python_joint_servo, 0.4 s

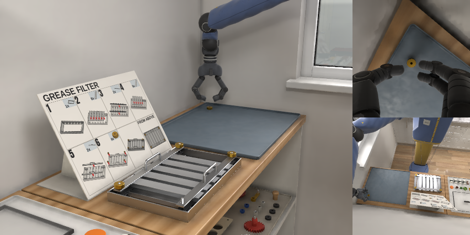R joints 92 40 -124 50 -64 21 -109, 932 -611 50, 0 0 -100, -82 -57 0, 30, tips 0 -27 158, 15 26 160, -15 26 160. Torso joints 846. Base. Camera 56 973 488, 54 -80 -28, -83 -56 -1
arm.servo_j([1.607, 0.697, -2.172, 0.880, -1.118, 0.370, -1.910])
arm.gripper.move(0.030)
arm.move_thumb(0.000, -0.027, 0.158)
arm.move_index(0.015, 0.026, 0.160)
arm.move_middle(-0.015, 0.026, 0.160)
torso.move(0.846)
base.move(0.000, 0.000, 0.000)

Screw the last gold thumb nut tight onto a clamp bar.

arm.servo_j([1.563, 0.679, -2.170, 0.842, -1.088, 0.375, -1.913])
arm.gripper.move(0.032)
arm.move_thumb(0.000, -0.028, 0.158)
arm.move_index(0.015, 0.027, 0.160)
arm.move_middle(-0.015, 0.027, 0.160)
